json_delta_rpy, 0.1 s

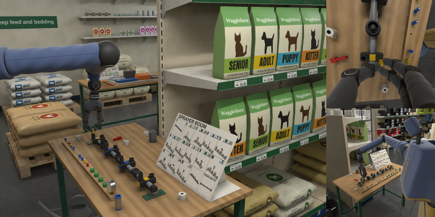R 620 -491 972, -9 8 -99, -72 68 12, 2, tips 0 -13 177, 15 15 179, -15 9 177. Base. Camera -946 -1317 1584, 93 23 -28, 24 -97 -1

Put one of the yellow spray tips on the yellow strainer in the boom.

{"arm": {"grip": 0.04, "thumb": {"thumb_x": 0.0, "thumb_y": -1.4, "thumb_z": 0.2}, "index": {"index_x": 0.0, "index_y": 1.5, "index_z": 0.4}, "middle": {"middle_x": 0.0, "middle_y": 1.0, "middle_z": 0.0}}}
